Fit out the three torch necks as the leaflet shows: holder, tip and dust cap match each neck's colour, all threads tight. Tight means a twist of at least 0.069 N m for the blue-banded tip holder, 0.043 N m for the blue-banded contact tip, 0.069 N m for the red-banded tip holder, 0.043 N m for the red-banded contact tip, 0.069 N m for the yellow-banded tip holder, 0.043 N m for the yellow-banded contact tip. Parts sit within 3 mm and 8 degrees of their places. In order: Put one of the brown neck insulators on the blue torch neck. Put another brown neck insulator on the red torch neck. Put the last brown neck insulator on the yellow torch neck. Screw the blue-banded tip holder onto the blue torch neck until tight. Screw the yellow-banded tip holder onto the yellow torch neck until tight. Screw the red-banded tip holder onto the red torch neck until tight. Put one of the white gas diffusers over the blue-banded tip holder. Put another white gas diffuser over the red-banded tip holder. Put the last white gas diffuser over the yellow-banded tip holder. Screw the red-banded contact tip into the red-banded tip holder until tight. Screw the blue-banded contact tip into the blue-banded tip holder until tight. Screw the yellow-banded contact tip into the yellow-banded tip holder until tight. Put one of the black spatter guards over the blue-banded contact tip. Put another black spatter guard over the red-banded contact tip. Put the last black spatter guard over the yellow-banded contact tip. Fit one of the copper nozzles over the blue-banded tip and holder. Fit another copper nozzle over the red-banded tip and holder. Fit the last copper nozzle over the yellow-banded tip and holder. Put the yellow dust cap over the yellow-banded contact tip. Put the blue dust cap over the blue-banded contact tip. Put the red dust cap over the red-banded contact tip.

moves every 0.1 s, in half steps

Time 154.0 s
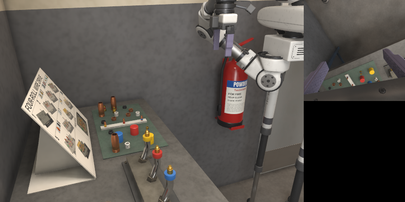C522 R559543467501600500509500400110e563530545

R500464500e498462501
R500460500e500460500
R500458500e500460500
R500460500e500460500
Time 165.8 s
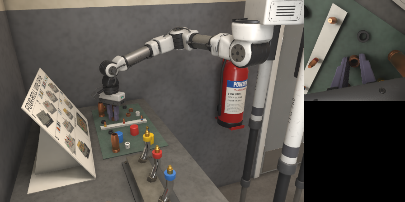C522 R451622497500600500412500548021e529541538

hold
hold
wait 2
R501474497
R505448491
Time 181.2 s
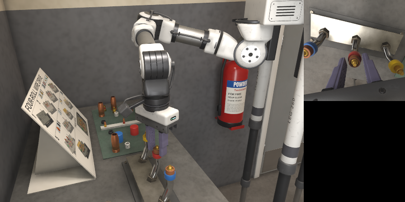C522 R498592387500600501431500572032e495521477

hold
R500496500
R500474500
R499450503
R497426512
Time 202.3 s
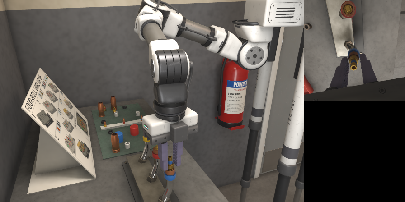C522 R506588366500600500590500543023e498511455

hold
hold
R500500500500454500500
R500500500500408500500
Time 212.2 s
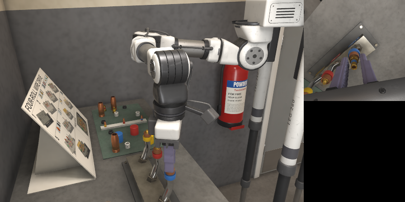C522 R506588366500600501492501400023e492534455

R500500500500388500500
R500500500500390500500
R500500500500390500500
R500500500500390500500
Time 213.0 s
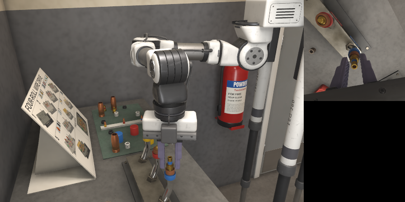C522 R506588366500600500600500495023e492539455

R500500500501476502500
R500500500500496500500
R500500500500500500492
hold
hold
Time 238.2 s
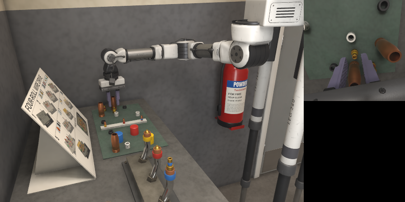C522 R449613517500600500409500458028e537556542

R500514500
R499528498
R499534498
R500532500
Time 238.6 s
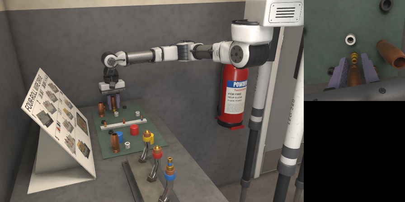C522 R449618517500600500409500458028e537558541

R500526500
R500520500
hold
R500502500
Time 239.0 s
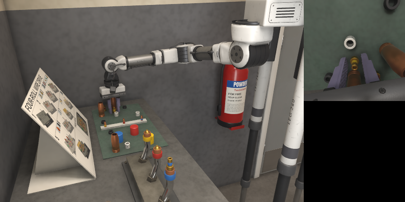C522 R449622517500600500409500458028e537560541

R500500500500500500492
hold
hold
R500500500500500500492
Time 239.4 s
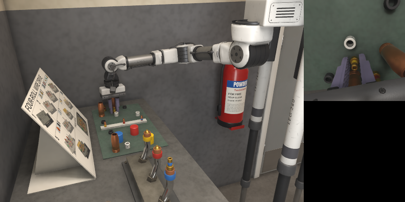C522 R449622517500600500409500458017e537560541

hold
R500500500500500500493
hold
R500498500500500500493
hold
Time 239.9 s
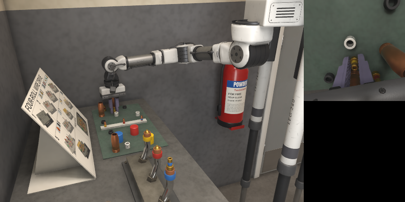C522 R449622517500600500409500458016e537560541

hold
hold
R500476500
R500448500
R500420500
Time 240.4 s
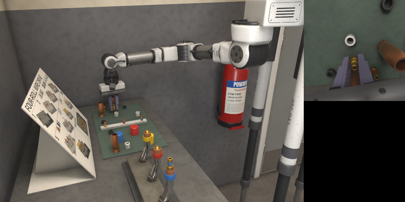C522 R449617517500600500409500458016e537557541

R502404499499498498500
R503398492499488498500
R509402481500476500500e496454502
R519418456500460500500e496468500
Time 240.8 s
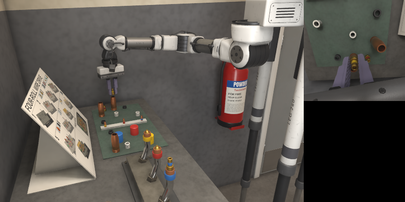C522 R450595514500600500413500450016e536546542

R528436432501450497500
R533456414502444499500
R538476405500444500500
R538484403499444498500e489468492
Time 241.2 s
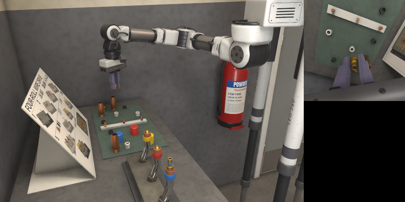C522 R457585497500600501440501420016e535542541

R538490403499444498500e482464486
R538492403499444498500
R540494402497444499500
R540494402499444498500
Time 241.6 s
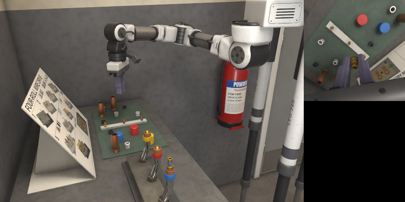C522 R465583476500600501478501402016e530537538

R538494403500444500500
R538492401500444500500
R538492401499444498500
R538492403499444498500
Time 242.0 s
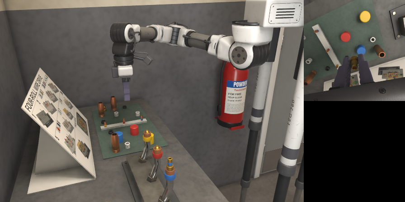C522 R474582454501600501521501402016e521536530

R538492403500444500500
R540492402498444501500
R540494402497444499500
R538496403499444498500
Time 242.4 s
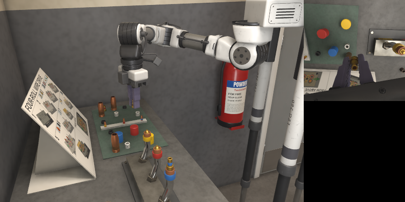C522 R481580436500600501555501417016e510535518

R538498403500444500500
R538506407500446500500
R534514418500448500500
R522524443499456498500
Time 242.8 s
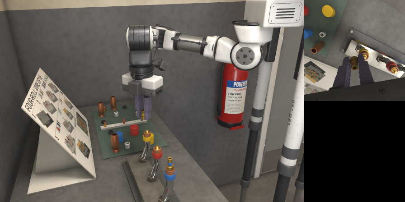C522 R489581415500600502584501446016e500535502

R512530468499468498500
R505522487498484501500
R501508497498494501500
hold
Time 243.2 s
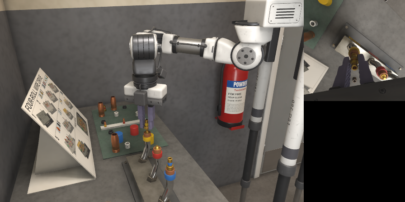C522 R492586409500600501593500464016e498538499

hold
R500502500
R500506500
R500508500
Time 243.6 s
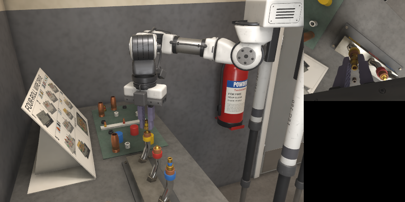C522 R492586409501600501593500464016e498538499

R500508500
R501508502
R501508502
R500504500
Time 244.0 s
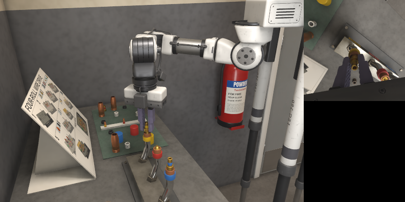C522 R492588409501600501593500464016e498539499

hold
hold
R500504500500546500500e500500500
R500504500500592500500
R500504500500608500500
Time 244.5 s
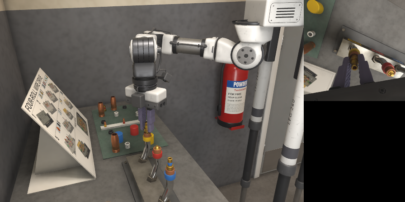C522 R492588409501600500583500444016e498538499

R500504500502608499500
R500504500502610499500
R500504500500610500500
R500504500500610500500
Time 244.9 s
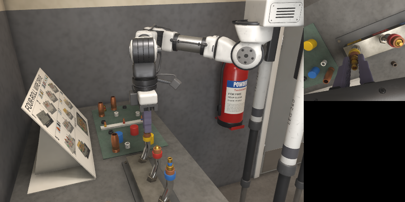C522 R492588409501600501517501401016e499535499

R500504500500610500500
R500504500500610500500e502488499
R499502503500610500500
R499502503500610500500
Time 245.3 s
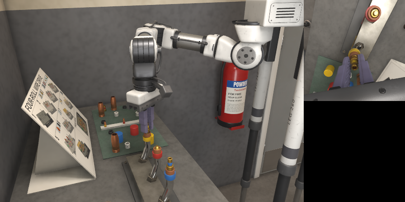C522 R492588409500600500432501427016e499531499

R501502502502610499500
R501502502502610499500
R501502502502610499500
R501502502502610499500
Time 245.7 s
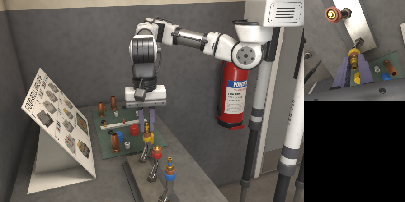C522 R491588409500600500400500499016e500527499

R501502502502610499500
R502502504500610500500
R504502503500610500500
R504502503502608499500
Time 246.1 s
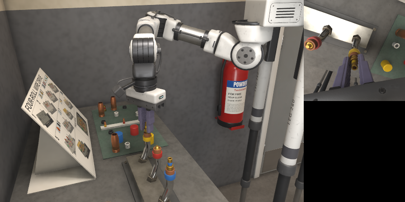C522 R491588409500600500431500573016e501521499

R503502501502608499500
R503502501502610499500
R503502501502610499500e503486496
R503502501499610498500e497514504
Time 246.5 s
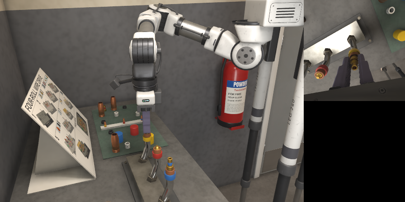C522 R491588409500600501505499600016e503516497

R503502501499610498500
R504502500500610500500e501494497
R504502498502608499500e496508502
R504502498501608497500
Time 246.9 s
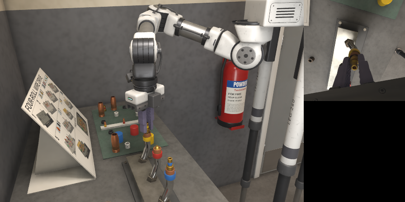C522 R491588409500600501576499565016e502517498

R502502499499602498510
R502502499500564500507
R502502499500522500500
hold
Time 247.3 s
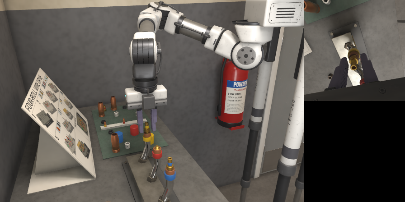C522 R492588409500600501598500521026e503513497

R500500500500500500500
hold
hold
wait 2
R500498500500454500500e494522505
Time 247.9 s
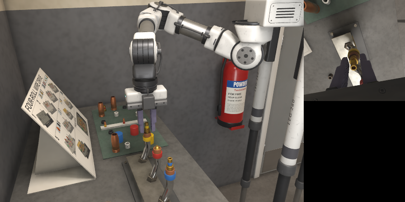C522 R492588409500600501598499521023e503513497

R500500500500408500500
R498502501499390498500
R498500501500388500500
R500500500500388500500
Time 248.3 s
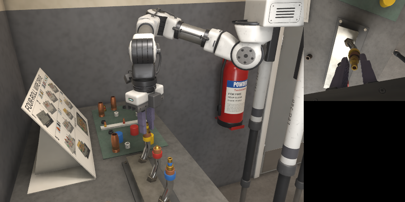C522 R491588409501600501565499576023e502520498

R502500499500390500500
R499500498500390500500e493530503
R500500500500388500500
R500500500500388500500
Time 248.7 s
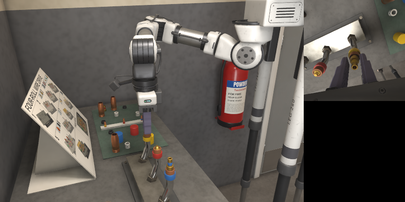C522 R492588409501600501477499597023e500526499

R500500500500390500500
R500500500500390500500
R500500500500390500500e496526500
R500500500500388500500
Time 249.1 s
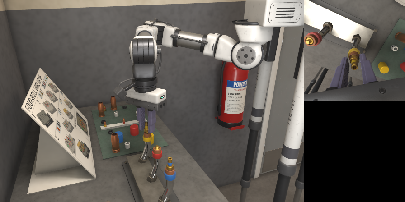C522 R492588409500600501413500549023e499531499

R500500500500388500500
R500500500500390500500
R500500500500390500500
R500500500500388500500e497522499
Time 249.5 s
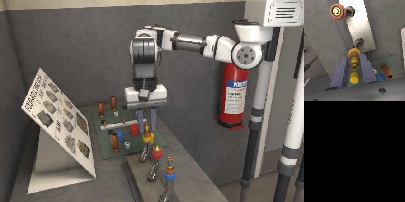C522 R492588409500600501405500468023e499534499

R500500500500388500500
R500500500502390499500
R500500500502390499500
R499500498500388500500
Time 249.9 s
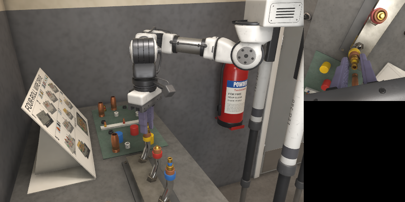C522 R492588409500600501450501413023e498538498

R500502500500388500500e498522501
R500500500500390500500
R500500500500390500500
R500500500500388500500
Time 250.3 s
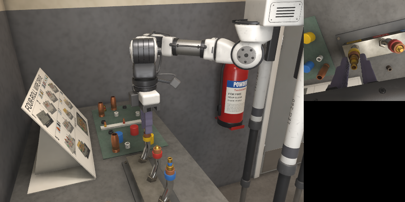C522 R492588409500600501531501405023e498541498

R500500500502388499500
R500500500502390499500e497514495
R500500500500398500500
R500500500500434500500
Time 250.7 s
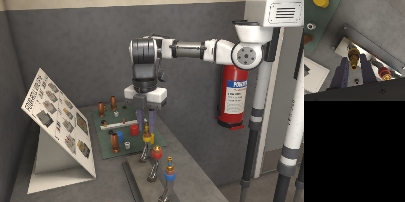C522 R492588409501600501594500467023e498544498

hold
hold
R500500500500500500492
hold
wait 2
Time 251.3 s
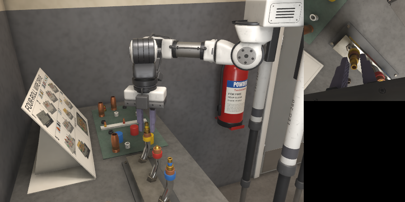C522 R492588409500600501597500477022e498544498

hold
R500500500500500500493
hold
R500500500500500500493
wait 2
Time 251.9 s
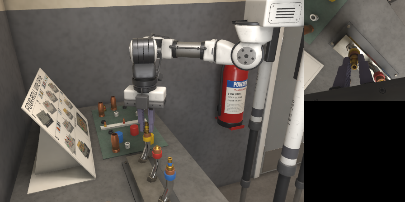C522 R492588409500600501597500477016e498544498

R500500500500546500500
R500500500500594500500
R500500500500610500500
R500500500500610500500
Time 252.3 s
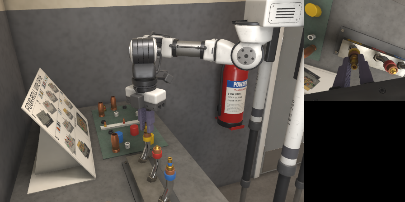C522 R491588409501600501571500430016e498542498

R500500500500610500500
R500500500500612500500e501494502
R502500499500612500500
R502500499500610500500
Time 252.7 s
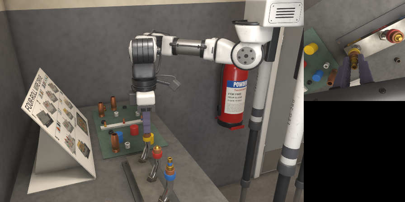C522 R491588409501600501496501400016e498540498

R502500499500610500500
R502500499500610500500
R502500499500610500500
R502500499500612500500
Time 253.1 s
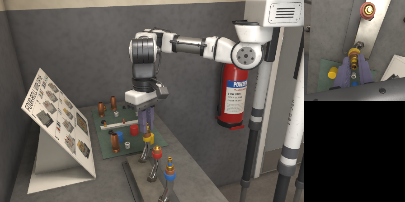C522 R491588409501600501431501428016e499536499

R502500499500612500500e501488497
R502500499500610500500
R501500497500610500500
R501500497500610500500
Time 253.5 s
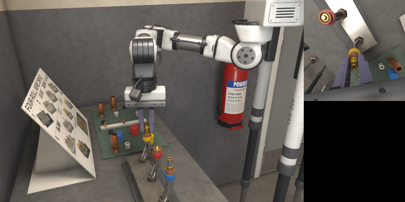C522 R492588409501600501401500513016e499533499

R499500498500610500500
R500500500500612500500
R500500500500612500500
R500500500500610500500
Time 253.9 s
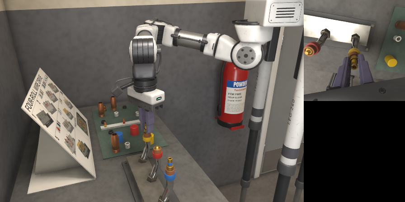C522 R492588409501600501443500582016e500528499

R500500500500610500500
R500500500500612500500e504480494
R500500500502612499500
R500500500502610499500
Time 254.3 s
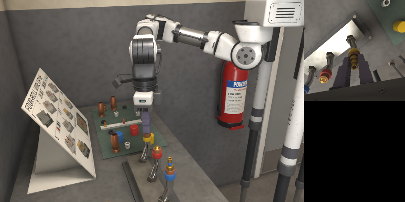C522 R492588409501600501512499599016e501523499

R500500500501610502500
R500500500501612502500
R500500500502612499500
R500500500500604500510e506476495
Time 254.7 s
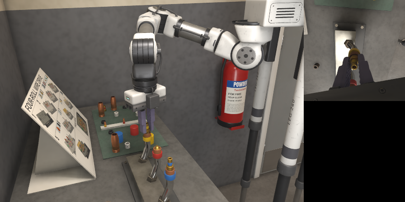C522 R491588409500600501587499549016e502517497

R500500500500564500507
hold
hold
R500500500500500500500
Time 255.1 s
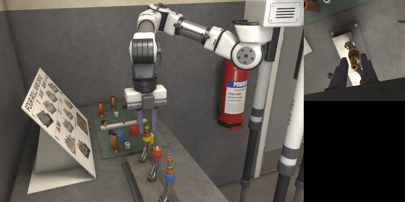C522 R491588409500600501597499523023e503515497

hold
hold
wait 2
R501500502500454500500
R500500500500408500500
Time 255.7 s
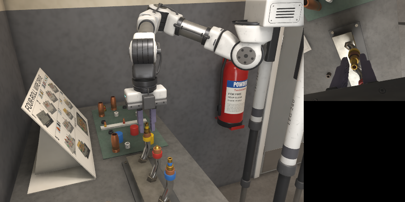C522 R491588409500600501597500526023e503516497

R500500500500390500500
R500500500500390500500e491534504
R500500500500390500500
R500500500500390500500
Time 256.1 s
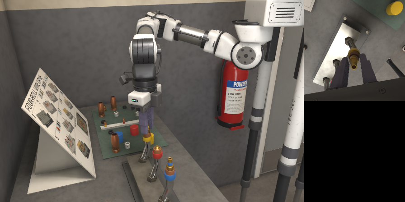C522 R492588409500600501538499592023e501523498

R500500500500388500500
R500500500500388500500
R500500500500390500500e495530503
R500500500500390500500
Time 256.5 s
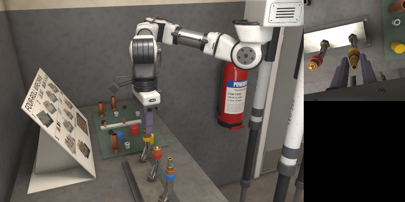C522 R492588409500600501457499590023e500528499

R500500500500390500500
R499500498500388500500
R502500499500388500500
R500500500500390500500
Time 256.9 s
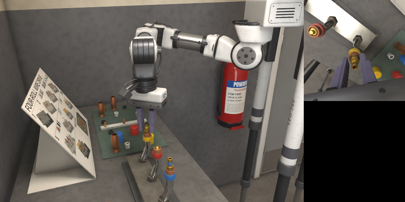C522 R492588409500600501408500538023e499532499

R500500500500390500500e496522497
R500500500500390500500
R500500500500388500500
R500500500500388500500
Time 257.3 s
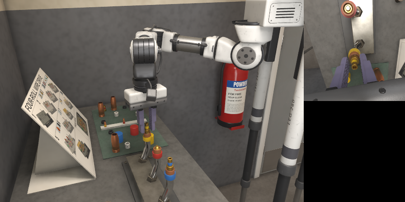C522 R492588409500600501409500458023e499536499

R500500500500390500500
R500500500502390499500e496522497
R500500500502390499500
R500500500500388500500
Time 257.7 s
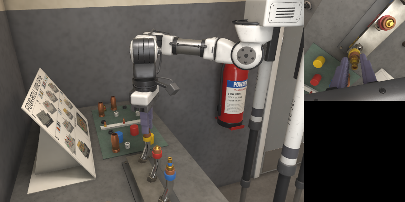C522 R492588409500600501480501402023e498540498

R500500500500388500500
R500500500500390500500
R500500500500390500500
R500500500500390500500e499514498
